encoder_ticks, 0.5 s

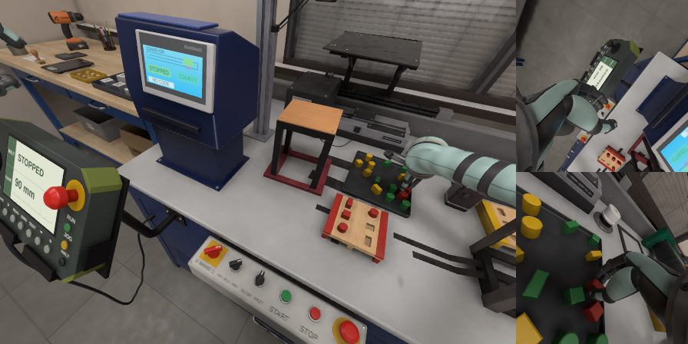R joints 56 87 -59 81 79 -83 117, 528 -599 26, 0 0 -100, 31 -95 0, 18, tips 13 24 105, 20 55 105, 5 55 106. L joints 148 79 -98 94 -88 115 -40, 486 201 420, 52 -59 -62, 41 -46 79, 30, tips 13 -18 104, 20 -61 105, 6 -61 105. Torso joints 175. Base. Head -12 32. Camera 193 -19 495, 70 -17 -69, -20 -98 4
2689,3036,1376,2968,2952,1102,3374,18,13,24,105,20,55,105,5,55,106,3732,2952,931,3120,1042,3357,1595,30,13,-18,104,20,-61,105,6,-61,105,175,0,0,2048,1917,2407

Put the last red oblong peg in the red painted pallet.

2689,3036,1376,2968,2952,1102,3374,0,13,36,102,20,50,105,5,49,105,3732,2952,931,3121,1042,3357,1595,30,13,-18,105,20,-61,105,6,-61,105,175,0,0,2048,1917,2407
